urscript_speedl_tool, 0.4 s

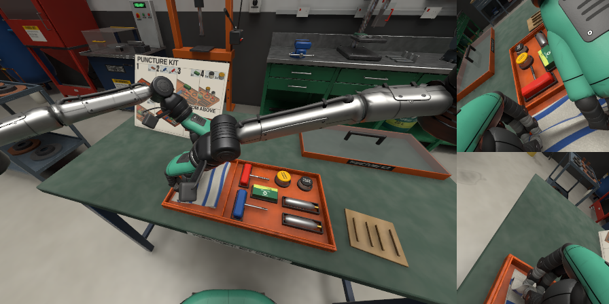R -112 357 225, -1 100 0, -94 -1 33, 0, tips 18 49 121, 22 61 126, 4 55 124, -12 53 122, -27 54 109. L -71 349 354, 1 100 0, -99 1 16, 0, tips 17 -48 120, 21 -60 125, 5 -56 124, -13 -54 122, -28 -56 109. Base. Head 0 34. Camera 1263, 0 69 72, 100 0 0

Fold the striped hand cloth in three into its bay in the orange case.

speedl(in_tool([-0.004, -0.078, 0.069, 0.00, 0.00, 0.00]), a=5) # right
rq_move(255) # right
set_thumb([0.000, 0.000, 0.000]) # right
set_index([0.000, 0.000, 0.000]) # right
set_middle([0.000, 0.000, 0.000]) # right
set_ring([0.000, 0.000, 0.000]) # right
set_little([0.000, 0.000, 0.000]) # right
speedl(in_tool([0.005, -0.086, 0.084, 0.00, 0.00, 0.00]), a=5) # left
rq_move(255) # left
set_thumb([0.000, 0.000, 0.000]) # left
set_index([0.000, 0.000, 0.000]) # left
set_middle([0.000, 0.000, 0.000]) # left
set_ring([0.000, 0.000, 0.000]) # left
set_little([0.000, 0.000, 0.000]) # left
set_base([0.000, 0.000, 0.000])
set_head([0.00, 0.00])
